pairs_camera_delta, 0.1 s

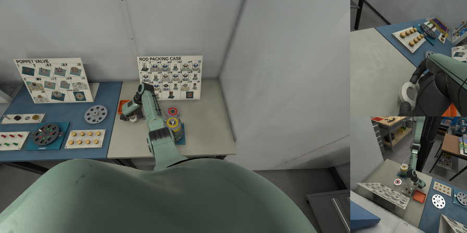R -271 16 985, 0 53 85, -98 17 -11, 28, tips 22 24 130, 23 88 131, 8 53 76, -14 51 68. Base. Head 34 58. Camera 878, 0 -53 -85

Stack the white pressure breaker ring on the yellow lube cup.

position x=+2 y=-1 z=-3 rotation rx=+0.0 ry=+0.3 rz=+0.4 grip=-15 thumb thumb_x=+1 thumb_y=+16 thumb_z=-5 index index_x=+2 index_y=-15 index_z=-6 middle middle_x=+0 middle_y=+0 middle_z=-1 ring ring_x=+0 ring_y=+1 ring_z=+0 | base forward=+0 left=+0 turn_left=+0.0 | head pan=-0.1 tilt=+0.0
